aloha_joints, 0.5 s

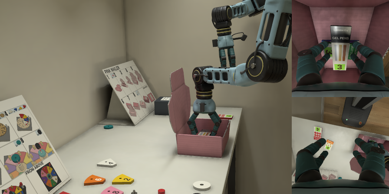R joints 63 65 -86 137 73 -88 -31, 288 -199 1072, -11 -3 -99, -24 97 0, 68, tips 19 -42 131, 19 42 131, -19 42 131, -19 -42 131. L joints 6 7 -44 85 9 -85 43, 344 49 850, 0 0 -100, -100 -1 0, 56, tips 19 36 131, 19 -36 131, -19 -36 130, -19 36 131. Torso joints 907. Base. Camera 87 1365 1263, 34 -92 -20, -94 -34 -4
[0.101, 0.118, -0.762, 1.492, 0.151, -1.483, 0.757, 0.50, 0.019, 0.036, 0.131, 0.019, -0.036, 0.131, -0.019, -0.036, 0.130, -0.019, 0.036, 0.131, 1.105, 1.130, -1.508, 2.390, 1.272, -1.533, -0.543, 0.61, 0.019, -0.042, 0.131, 0.019, 0.042, 0.131, -0.019, 0.042, 0.131, -0.019, -0.042, 0.131, 0.907, 0.000, 0.000, 0.000]

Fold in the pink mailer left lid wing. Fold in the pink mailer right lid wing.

[0.087, 0.228, -0.742, 1.828, 0.217, -1.711, 0.655, 0.50, 0.019, 0.036, 0.131, 0.019, -0.036, 0.131, -0.019, -0.036, 0.130, -0.019, 0.037, 0.131, 1.105, 1.129, -1.508, 2.390, 1.272, -1.534, -0.543, 0.62, 0.019, -0.043, 0.131, 0.019, 0.042, 0.131, -0.019, 0.043, 0.131, -0.019, -0.043, 0.131, 0.907, 0.000, 0.000, 0.000]
